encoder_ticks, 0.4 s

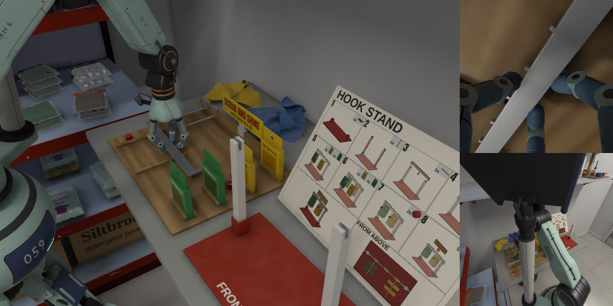R joints -59 38 110 -14 28 26, 214 408 37, 0 0 -100, 70 72 0, 31, tips 0 -24 148, 20 13 147, -20 11 146. Torso joints 280. Base. Camera 641 -471 672, -23 78 -58, 97 25 -4
1372,2486,3301,1891,2371,2341,31,0,-24,148,20,13,147,-20,11,146,280,0,0,2048

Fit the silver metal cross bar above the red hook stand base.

1367,2452,3303,1904,2404,2331,17,0,-6,139,18,3,143,-17,6,144,280,0,0,2048
